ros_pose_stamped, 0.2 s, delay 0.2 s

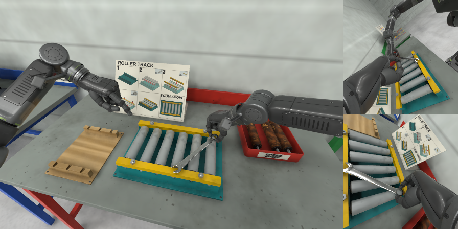R 549 -49 132, 0 0 -100, 70 72 0, 10, tips 15 30 124, 15 64 126, 7 45 63, -10 43 56, -22 42 52. L 474 290 254, 0 -26 -97, 0 97 -26, 0, tips 32 -78 95, 28 -109 121, 5 -40 64, -10 -38 59, -22 -37 55. Base. Camera 103 19 577, 76 16 -62, 20 -98 -1
right_pose: {position: {x: 0.5493, y: -0.0494, z: 0.1319}, orientation: {x: 0.377, y: 0.926, z: 0.000, w: 0.000}}
right_gripper: {position: 0.0099}
right_thumb: {thumb_x: 0.0151, thumb_y: 0.0295, thumb_z: 0.1240}
right_index: {index_x: 0.0153, index_y: 0.0640, index_z: 0.1256}
right_middle: {middle_x: 0.0065, middle_y: 0.0449, middle_z: 0.0628}
right_ring: {ring_x: -0.0103, ring_y: 0.0426, ring_z: 0.0565}
right_little: {little_x: -0.0221, little_y: 0.0420, little_z: 0.0515}
left_pose: {position: {x: 0.4741, y: 0.2900, z: 0.2540}, orientation: {x: 0.002, y: -0.991, z: 0.132, w: 0.001}}
left_gripper: {position: 0.0000}
left_thumb: {thumb_x: 0.0324, thumb_y: -0.0782, thumb_z: 0.0947}
left_index: {index_x: 0.0284, index_y: -0.1094, index_z: 0.1214}
left_middle: {middle_x: 0.0054, middle_y: -0.0403, middle_z: 0.0639}
left_ring: {ring_x: -0.0099, ring_y: -0.0378, ring_z: 0.0589}
left_little: {little_x: -0.0219, little_y: -0.0372, little_z: 0.0547}
base: {forward: 0.0000, left: 0.0000, turn_left: 0.000}

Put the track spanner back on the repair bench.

right_pose: {position: {x: 0.5373, y: -0.0411, z: 0.1737}, orientation: {x: 0.376, y: 0.926, z: 0.000, w: 0.000}}
right_gripper: {position: 0.0000}
right_thumb: {thumb_x: 0.0160, thumb_y: 0.0433, thumb_z: 0.1202}
right_index: {index_x: 0.0173, index_y: 0.0500, index_z: 0.1206}
right_middle: {middle_x: 0.0065, middle_y: 0.0450, middle_z: 0.0628}
right_ring: {ring_x: -0.0103, ring_y: 0.0427, ring_z: 0.0555}
right_little: {little_x: -0.0219, little_y: 0.0419, little_z: 0.0517}
left_pose: {position: {x: 0.4738, y: 0.2900, z: 0.2543}, orientation: {x: 0.001, y: -0.991, z: 0.132, w: 0.000}}
left_thumb: {thumb_x: 0.0323, thumb_y: -0.0780, thumb_z: 0.0943}
left_index: {index_x: 0.0283, index_y: -0.1090, index_z: 0.1215}
left_middle: {middle_x: 0.0054, middle_y: -0.0403, middle_z: 0.0640}
left_ring: {ring_x: -0.0097, ring_y: -0.0372, ring_z: 0.0584}
left_little: {little_x: -0.0215, little_y: -0.0373, little_z: 0.0550}
base: {forward: 0.0000, left: -0.0002, turn_left: 0.000}
